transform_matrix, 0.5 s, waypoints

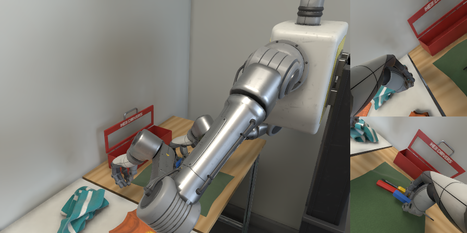R 471 14 855, 3 0 -100, 100 8 3, 16, tips 15 31 134, 25 63 136, 7 63 135, -12 62 131. L 516 287 907, 0 -1 -100, -100 0 0, 0, tips 18 -48 134, 26 -56 136, 6 -53 135, -11 -55 131. Base. Camera -85 913 1570, 49 -77 -42, -84 -54 1
right matrix: -0.082 0.996 0.030 0.471 0.997 0.082 -0.002 0.014 -0.004 0.030 -1.000 0.855; gripper: 0.016; thumb: 0.015 0.031 0.134; index: 0.025 0.063 0.136; middle: 0.007 0.063 0.135; ring: -0.012 0.062 0.131
left matrix: -0.001 -1.000 -0.001 0.516 -1.000 0.001 -0.006 0.287 0.006 0.001 -1.000 0.907; gripper: 0.000; thumb: 0.018 -0.048 0.134; index: 0.026 -0.056 0.136; middle: 0.006 -0.053 0.135; ring: -0.011 -0.055 0.131
base: 0.000 0.000 0.000

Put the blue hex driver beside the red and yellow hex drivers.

right matrix: -0.055 0.998 0.028 0.442 0.998 0.055 0.004 0.080 0.002 0.028 -1.000 0.850; gripper: 0.002; thumb: 0.017 0.047 0.130; index: 0.024 0.054 0.133; middle: 0.006 0.061 0.134; ring: -0.012 0.059 0.131
left thumb: 0.019 -0.058 0.130; index: 0.023 -0.047 0.132; middle: 0.006 -0.051 0.134; ring: -0.011 -0.056 0.131
